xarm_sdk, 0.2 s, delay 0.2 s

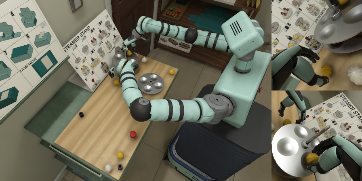R 672 56 964, 0 0 -100, 70 71 0, 27, tips 12 18 105, 20 57 105, 5 57 105. L 633 231 908, 0 0 -100, -99 13 0, 49, tips 12 -9 104, 20 -70 105, 5 -70 105. Base. Camera 126 767 1795, 33 -49 -81, -81 -58 1
right.set_servo_cartesian([672.2, 55.5, 963.8, 179.8, 0.1, 135.3])
right.set_gripper_position(282)
right.move_thumb(12.5, 17.8, 104.5)
right.move_index(20.1, 57.1, 105.3)
right.move_middle(5.2, 57.1, 105.3)
left.set_servo_cartesian([633.4, 230.8, 908.4, 179.8, -0.2, -97.5])
left.set_gripper_position(516)
left.move_thumb(12.4, -8.7, 104.1)
left.move_index(19.6, -70.1, 104.9)
left.move_middle(5.3, -70.4, 104.6)
base.move(0.0, 0.0, 0.0)

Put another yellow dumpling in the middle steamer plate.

right.set_servo_cartesian([672.4, 56.4, 957.3, 179.8, -0.1, 135.3])
right.set_gripper_position(301)
right.move_thumb(12.6, 16.2, 104.7)
right.move_index(21.2, 58.3, 105.2)
right.move_middle(5.2, 58.0, 105.3)
left.set_servo_cartesian([632.6, 231.4, 884.9, 179.9, 0.4, -97.6])
left.set_gripper_position(236)
left.move_thumb(12.4, -22.1, 104.1)
left.move_index(19.6, -55.2, 104.9)
left.move_middle(5.3, -57.2, 104.7)
base.move(0.2, -0.1, 0.0)
